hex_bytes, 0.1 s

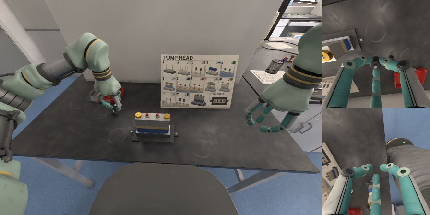R 305 294 224, 0 100 0, -68 0 -73, 21, tips 0 -18 147, 16 10 146, -16 9 147. L -207 367 373, 0 100 1, -96 0 -29, 18, tips 0 16 146, 16 -8 146, -15 -9 146. Base. Head 3 45. Camera 1333, 0 71 70, 100 0 0

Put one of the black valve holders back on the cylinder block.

800800800800800800DA78008008008008008008008008008BD6FA7708047E9776F94800800800800800800800800800800800800800800
